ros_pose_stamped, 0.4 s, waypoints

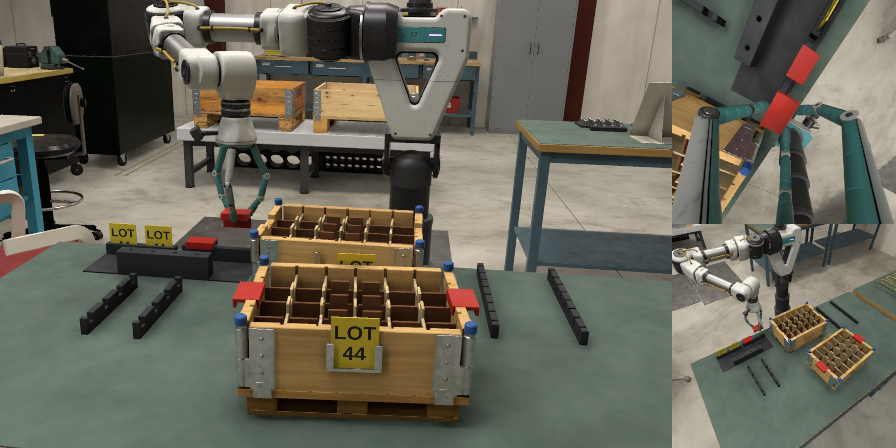R 267 -364 110, 1 0 -100, -100 0 -1, 40, tips 0 -32 199, 19 14 198, -20 15 198. Base. Camera 1520 -5 507, -94 -11 -31, -13 99 2
pose: {position: {x: 0.2673, y: -0.3635, z: 0.1098}, orientation: {x: -0.709, y: 0.706, z: -0.004, w: 0.001}}
gripper: {position: 0.0403}
thumb: {thumb_x: 0.0000, thumb_y: -0.0316, thumb_z: 0.1992}
index: {index_x: 0.0185, index_y: 0.0143, index_z: 0.1978}
middle: {middle_x: -0.0197, middle_y: 0.0149, middle_z: 0.1983}
base: {forward: 0.0000, left: 0.0000, turn_left: 0.000}

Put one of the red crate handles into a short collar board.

pose: {position: {x: 0.2698, y: -0.3481, z: 0.2000}, orientation: {x: -0.707, y: 0.707, z: -0.003, w: 0.000}}
gripper: {position: 0.0155}
thumb: {thumb_x: 0.0000, thumb_y: -0.0165, thumb_z: 0.1962}
index: {index_x: 0.0058, index_y: 0.0080, index_z: 0.1945}
middle: {middle_x: -0.0072, middle_y: 0.0089, middle_z: 0.1941}
base: {forward: 0.0000, left: 0.0004, turn_left: 0.000}
